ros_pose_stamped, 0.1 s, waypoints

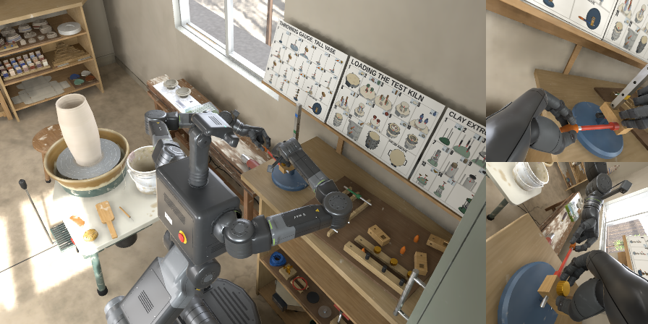R 488 72 113, 46 -1 -89, 0 100 -1, 23, tips 15 29 124, 24 68 125, 7 67 125, -10 43 56, -22 42 51. L 502 227 84, -6 -87 -49, -100 7 0, 8, tips 15 -35 125, 24 -57 125, 7 -60 125, -10 -43 56, -22 -42 51. Base. Camera -438 -893 1315, 44 60 -67, 81 -59 0
right_pose: {position: {x: 0.4880, y: 0.0724, z: 0.1125}, orientation: {x: 0.001, y: 0.972, z: -0.005, w: 0.235}}
right_gripper: {position: 0.0235}
right_thumb: {thumb_x: 0.0147, thumb_y: 0.0292, thumb_z: 0.1242}
right_index: {index_x: 0.0239, index_y: 0.0682, index_z: 0.1249}
right_middle: {middle_x: 0.0066, middle_y: 0.0672, middle_z: 0.1247}
right_ring: {ring_x: -0.0100, ring_y: 0.0427, ring_z: 0.0562}
right_little: {little_x: -0.0217, little_y: 0.0415, little_z: 0.0508}
left_pose: {position: {x: 0.5023, y: 0.2266, z: 0.0836}, orientation: {x: 0.589, y: -0.631, z: 0.344, w: 0.371}}
left_gripper: {position: 0.0080}
left_thumb: {thumb_x: 0.0154, thumb_y: -0.0353, thumb_z: 0.1247}
left_index: {index_x: 0.0236, index_y: -0.0566, index_z: 0.1253}
left_middle: {middle_x: 0.0067, middle_y: -0.0600, middle_z: 0.1252}
left_ring: {ring_x: -0.0099, ring_y: -0.0435, ring_z: 0.0558}
left_little: {little_x: -0.0223, little_y: -0.0422, little_z: 0.0509}
base: {forward: 0.0000, left: 0.0000, turn_left: 0.000}

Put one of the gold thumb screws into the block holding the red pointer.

right_pose: {position: {x: 0.4877, y: 0.0739, z: 0.1129}, orientation: {x: -0.237, y: 0.943, z: 0.055, w: 0.226}}
right_gripper: {position: 0.0264}
right_thumb: {thumb_x: 0.0145, thumb_y: 0.0260, thumb_z: 0.1242}
right_index: {index_x: 0.0238, index_y: 0.0689, index_z: 0.1249}
right_middle: {middle_x: 0.0064, middle_y: 0.0674, middle_z: 0.1247}
right_ring: {ring_x: -0.0100, ring_y: 0.0417, ring_z: 0.0602}
right_little: {little_x: -0.0207, little_y: 0.0395, little_z: 0.0528}
left_pose: {position: {x: 0.5011, y: 0.2265, z: 0.0858}, orientation: {x: 0.594, y: -0.632, z: 0.340, w: 0.363}}
left_gripper: {position: 0.0000}
left_thumb: {thumb_x: 0.0148, thumb_y: -0.0461, thumb_z: 0.1215}
left_index: {index_x: 0.0232, index_y: -0.0542, index_z: 0.1246}
left_middle: {middle_x: 0.0064, middle_y: -0.0537, middle_z: 0.1228}
left_ring: {ring_x: -0.0101, ring_y: -0.0427, ring_z: 0.0565}
left_little: {little_x: -0.0220, little_y: -0.0422, little_z: 0.0510}
base: {forward: 0.0000, left: 0.0001, turn_left: 0.000}
